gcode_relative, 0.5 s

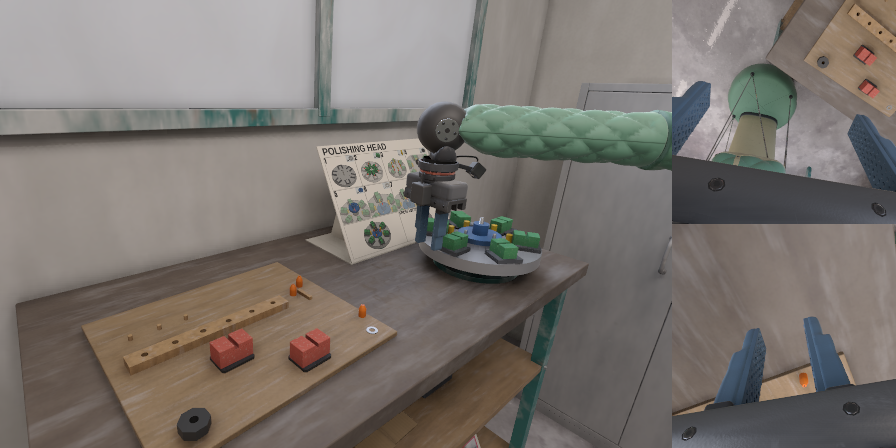R 414 -618 136, 0 0 -100, -85 53 0, 32. L 638 -24 531, 0 0 -100, 0 -100 0, 110. Camera 272 71 401, 42 -84 -33, -89 -46 4

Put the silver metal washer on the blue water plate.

T1 G91 G1 X35.5 Y124.4 Z-33.6 A-0.1 B0.0 C14.8 S31.9
T2 G91 G1 X0.3 Y-0.1 Z-0.1
